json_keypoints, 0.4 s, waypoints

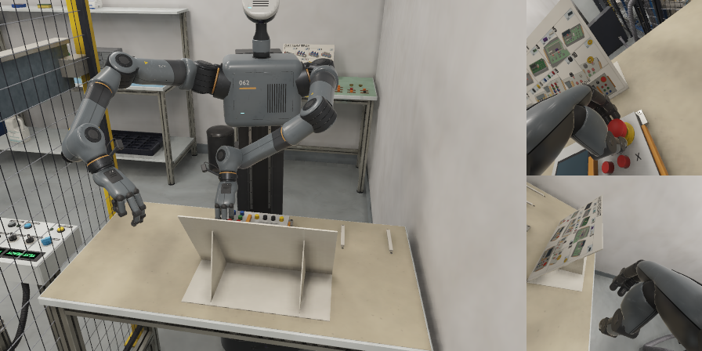R 622 -400 267, 0 0 -100, 66 75 0, 51, tips 16 13 124, 27 81 125, 6 81 125, -13 40 66. L 369 -161 71, 0 0 -100, -99 10 0, 30, tips 17 -22 123, 26 -69 124, 6 -70 125, -13 -40 60. Camera 1590 -120 863, -89 7 -45, 8 100 0
{"right": {"points": [622.4, -400.1, 386.5, 598.8, -427.1, 266.6, 645.9, -373.6, 266.5], "thumb": [16.5, 13.1, 123.7], "index": [26.6, 80.7, 124.7], "middle": [5.6, 81.1, 124.8], "ring": [-13.1, 40.0, 66.4]}, "left": {"points": [369.3, -160.8, 190.5, 344.3, -158.3, 70.5, 394.4, -163.6, 70.6], "thumb": [16.9, -22.4, 123.5], "index": [25.6, -69.2, 124.1], "middle": [5.6, -69.5, 124.9], "ring": [-13.2, -40.0, 59.9]}}

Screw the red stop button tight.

{"right": {"points": [622.0, -400.1, 387.1, 598.4, -427.2, 267.2, 645.6, -373.6, 267.0], "thumb": [16.6, 13.6, 123.7], "index": [26.4, 80.1, 124.7], "middle": [5.6, 81.3, 124.8]}, "left": {"points": [369.9, -159.7, 189.5, 351.6, -158.3, 69.6, 386.9, -162.1, 69.4], "thumb": [17.9, -34.5, 121.4], "index": [25.6, -65.2, 124.1], "middle": [5.6, -61.5, 122.9], "ring": [-13.3, -41.9, 56.7]}}
